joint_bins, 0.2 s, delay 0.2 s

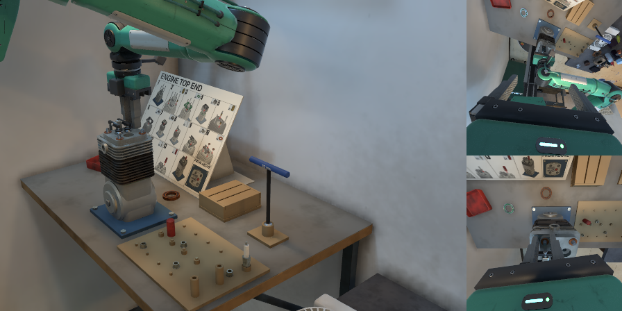R joints 62 32 -90 115 62 -87 -91, 438 -78 227, 0 0 -100, -7 -100 0, 24. L joints 112 -3 -119 50 -27 103 -135, 604 -60 558, -55 -7 -83, -1 -100 9, 110. Torso joints 821. Base. Camera -347 -987 610, 74 56 -38, 60 -80 -1

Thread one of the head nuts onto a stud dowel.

131 129 130 131 132 125 129 62 128 128 128 128 128 128 128 255 128 128 128 128
